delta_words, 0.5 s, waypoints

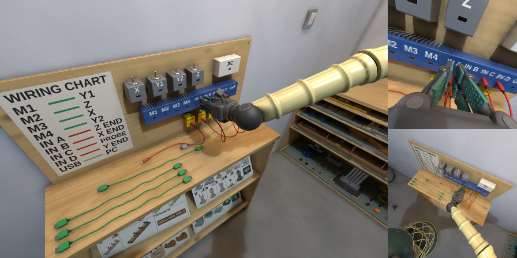R 50 383 625, -53 29 80, 83 -1 55, 11. Camera 1387, 0 64 77, 100 -1 0

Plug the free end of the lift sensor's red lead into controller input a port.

R left 4 up 2 away 5 tipaway 0 close 11
